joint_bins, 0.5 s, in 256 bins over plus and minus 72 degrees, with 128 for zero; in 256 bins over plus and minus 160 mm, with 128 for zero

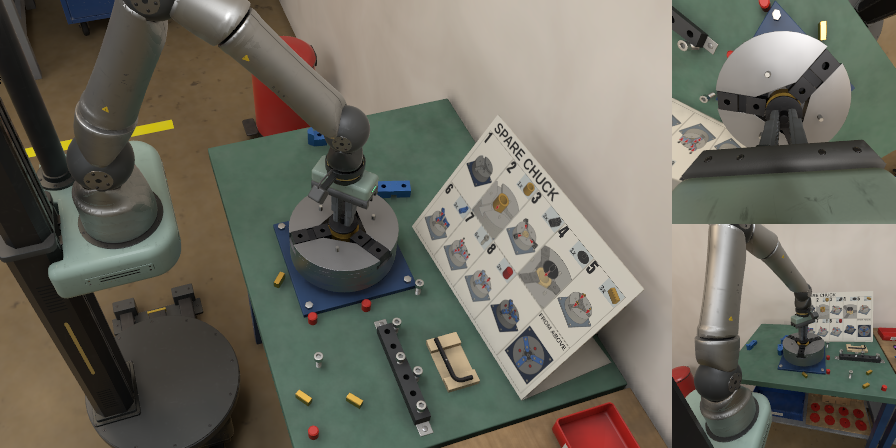R joints 11 19 -16 116 7 46 105, 443 -180 129, 0 0 -100, -70 71 0, 13. Torso joints 539. Base. Camera 156 -968 1140, 21 59 -78, 95 -31 1

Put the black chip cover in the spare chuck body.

128 129 128 128 129 126 127 1 128 128 128 128
